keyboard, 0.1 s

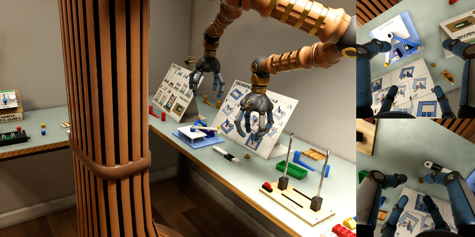R 335 505 1178, 0 100 0, -18 0 98, 60, tips 0 -40 179, 39 0 179, 0 40 179, -40 0 179. L 157 420 1519, -4 100 3, -77 -5 63, 153, tips 0 90 179, 83 0 179, 0 -82 179, -84 0 179. Base. Camera 652, 1 36 93, 100 -4 0

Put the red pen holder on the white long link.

R> d2 s4 L> d15 r14 w18 e3 x19 thumb 0 -3 0 index -4 0 0 middle 0 4 0 ring 3 0 0
